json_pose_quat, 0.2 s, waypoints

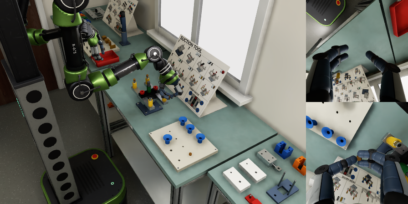R 432 -344 154, 4 -8 -100, -54 84 -9, 0, tips 0 -8 129, 12 9 131, -12 8 130. L 318 164 188, 26 -6 -96, 68 72 14, 42, tips 0 30 145, 12 -29 146, -12 -29 146. Base. Camera -213 -1152 970, 43 64 -63, 83 -56 -1
{"right": {"position": [0.432, -0.344, 0.154], "rotation": [0.010, -0.283, 0.958, -0.044], "gripper": 0.000, "thumb": [0.000, -0.008, 0.129], "index": [0.012, 0.009, 0.131], "middle": [-0.012, 0.008, 0.130]}, "left": {"position": [0.318, 0.164, 0.188], "rotation": [0.130, 0.377, 0.917, 0.023], "gripper": 0.042, "thumb": [0.000, 0.030, 0.145], "index": [0.012, -0.029, 0.146], "middle": [-0.012, -0.029, 0.146]}, "base": [0.000, 0.000, 0.000]}

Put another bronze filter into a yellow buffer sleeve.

{"right": {"position": [0.448, -0.289, 0.168], "rotation": [0.017, -0.365, 0.930, -0.040], "thumb": [0.000, -0.006, 0.127], "index": [0.012, 0.006, 0.129], "middle": [-0.012, 0.007, 0.129]}, "left": {"index": [0.012, -0.028, 0.146], "middle": [-0.012, -0.028, 0.146]}}
